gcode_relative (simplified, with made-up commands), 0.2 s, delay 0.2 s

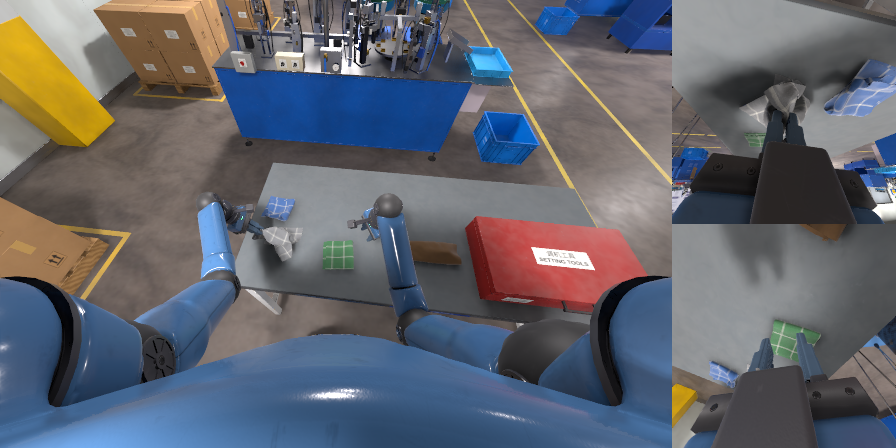R 509 -119 962, 18 12 -98, -89 -40 -21, 36. L 559 313 896, 5 -47 -88, 99 -10 11, 9. Base. Head 0 58. Camera 99 0 1682, 53 0 -85, 0 -100 0

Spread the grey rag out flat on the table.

T2 G91 G1 X-1.0 Y7.4 Z-6.3 A-0.8 B0.7 C-0.3 S7.1
